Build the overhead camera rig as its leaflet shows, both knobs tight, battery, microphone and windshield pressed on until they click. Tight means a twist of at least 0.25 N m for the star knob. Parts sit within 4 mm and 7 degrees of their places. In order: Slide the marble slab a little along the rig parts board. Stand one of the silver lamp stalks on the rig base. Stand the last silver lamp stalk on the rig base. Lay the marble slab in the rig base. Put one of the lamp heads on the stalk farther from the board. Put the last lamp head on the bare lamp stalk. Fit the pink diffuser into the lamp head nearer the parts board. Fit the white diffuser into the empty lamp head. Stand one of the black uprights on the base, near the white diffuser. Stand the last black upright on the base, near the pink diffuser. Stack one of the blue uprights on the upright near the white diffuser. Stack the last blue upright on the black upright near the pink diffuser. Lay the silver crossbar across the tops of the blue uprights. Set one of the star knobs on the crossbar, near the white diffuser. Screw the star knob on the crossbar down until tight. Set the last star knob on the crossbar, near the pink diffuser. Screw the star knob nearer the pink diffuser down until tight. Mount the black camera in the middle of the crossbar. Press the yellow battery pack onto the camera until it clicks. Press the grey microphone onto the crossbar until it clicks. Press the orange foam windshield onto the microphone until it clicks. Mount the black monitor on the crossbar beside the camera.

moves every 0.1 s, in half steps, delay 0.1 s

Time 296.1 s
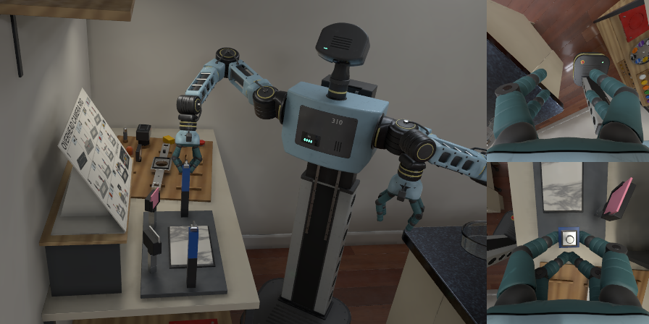C528 R467699604502592462401497488019t519484630i519519630m481506630r481497631e497627691 L617674508500600500412500548060t519538631i519462631m481463631r481538631e686643531

hold
Rt500514495i500474487m500476486r500524485
Rt500501500i500501500m500499500r500499500
Rt500498500i500502500m500502500r500498500
Rt500496500i500504500m500504500r500496500
Rt500489500i500509500m500516499r500485499
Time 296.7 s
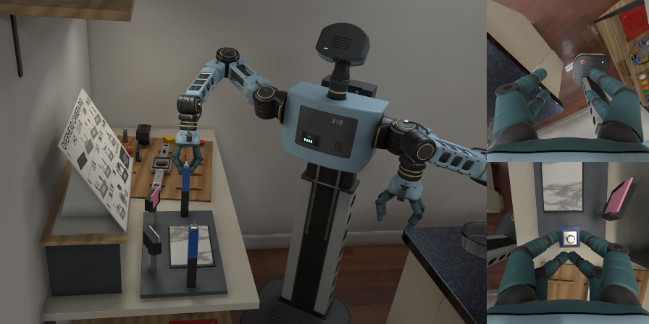C528 R467699604502592462401497488024t519482630i519522631m481508631r481494631e497627692 L617674508500600500412500548060t519538631i519462631m481463631r481538631e686643531

Rt500483501i500514500m500520500r500478500
Rt500490501i500510500m500518500
Rt500498500i500502500
Rt500503500i500497500
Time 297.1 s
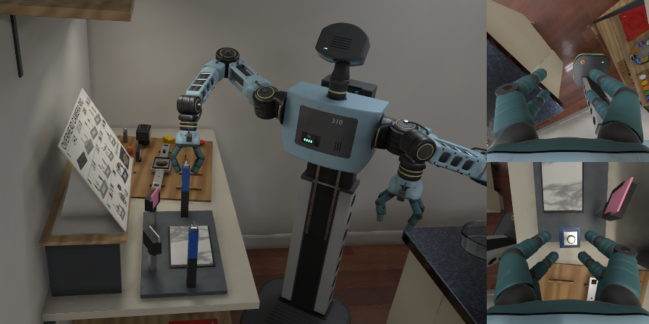C528 R467699604502592462401497488049t519468631i519533631m481526631r481475631e497627691 L617674508500600500412500548060t519538631i519462631m481463631r481538631e686643531

hold
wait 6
R499500502
hold
hold
